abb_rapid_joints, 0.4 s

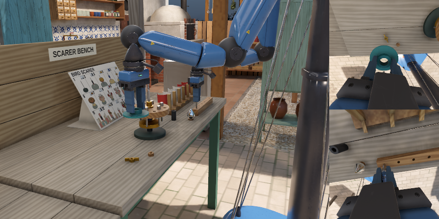R joints 7 -7 98 0 -91 5, 392 -251 86, 0 0 -100, -20 -98 0, 15. L joints 19 20 86 0 -106 -44, 529 370 206, 0 0 -100, -42 -91 0, 40. Torso joints 839. Base. Camera 241 1270 464, 20 -94 -27, -98 -20 -2
T_ROB_R: MoveAbsJ [6.7,-6.6,98.1,0.2,-91.4,4.8], vmax, fine, tool0;
T_ROB_R: g_MoveTo 14.5;
T_ROB_L: MoveAbsJ [19.0,20.2,86.3,0.1,-106.4,-44.1], vmax, fine, tool0;
T_ROB_L: g_MoveTo 39.9;
Set_torso [838.7];
Set_base [0.0,0.0,0.0];

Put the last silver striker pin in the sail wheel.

T_ROB_R: MoveAbsJ [6.7,-6.5,98.5,0.2,-91.9,4.9], vmax, fine, tool0;
T_ROB_R: g_MoveTo 7.5;
T_ROB_L: MoveAbsJ [18.9,20.2,86.2,0.1,-106.4,-44.1], vmax, fine, tool0;
T_ROB_L: g_MoveTo 29.4;
Set_base [-0.1,-0.1,0.0];
